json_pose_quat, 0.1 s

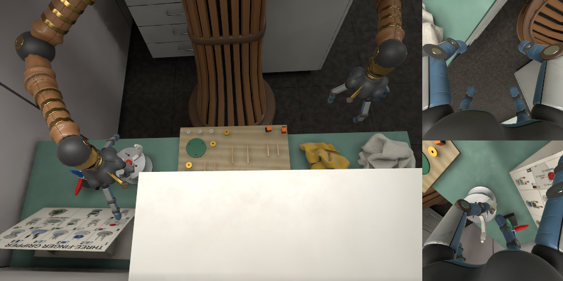R 654 -381 196, 1 0 -100, 16 -99 0, 24, tips 0 -22 179, 145 0 159, 0 22 178, -144 0 159. L 340 499 109, 0 0 -100, -1 -100 0, 150, tips 0 85 179, 85 0 179, 0 -84 179, -84 0 179. Base. Camera 861 50 1125, -33 -10 -94, -1 99 -10
{"right": {"position": [0.654, -0.381, 0.196], "rotation": [0.001, 0.997, 0.079, 0.005], "gripper": 0.024, "thumb": [0.000, -0.022, 0.179], "index": [0.145, 0.000, 0.159], "middle": [0.000, 0.022, 0.178], "ring": [-0.144, 0.000, 0.159]}, "left": {"position": [0.340, 0.499, 0.109], "rotation": [0.000, 1.000, -0.003, 0.000], "gripper": 0.150, "thumb": [0.000, 0.085, 0.179], "index": [0.085, 0.000, 0.179], "middle": [0.000, -0.084, 0.179], "ring": [-0.084, 0.000, 0.179]}, "base": [0.000, 0.000, 0.000]}

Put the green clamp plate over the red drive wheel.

{"right": {"position": [0.654, -0.381, 0.222], "rotation": [0.001, 0.997, 0.078, 0.002], "thumb": [0.000, -0.022, 0.178], "index": [0.146, 0.000, 0.157], "middle": [0.000, 0.022, 0.179], "ring": [-0.145, 0.000, 0.158]}, "left": {"position": [0.341, 0.499, 0.109], "index": [0.084, 0.000, 0.179], "middle": [0.000, -0.085, 0.179], "ring": [-0.085, 0.000, 0.179]}}
